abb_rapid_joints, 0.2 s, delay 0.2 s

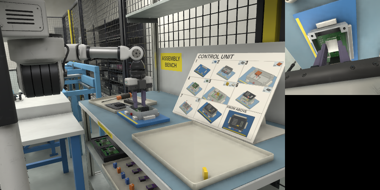R joints -72 99 89 117 81 86 61, 664 98 908, 0 0 -100, 96 -28 0, 27. Torso joints 607. Base. Camera 48 -628 1145, 65 74 -20, 75 -66 -5
MoveAbsJ [-72.0,99.5,89.1,116.8,81.1,86.5,61.4], vmax, fine, tool0;
g_MoveTo 27.0;
Set_torso [607.3];
Set_base [0.0,0.0,0.0];

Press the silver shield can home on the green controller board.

MoveAbsJ [-71.8,99.0,90.0,116.7,81.9,85.9,60.9], vmax, fine, tool0;
g_MoveTo 18.0;
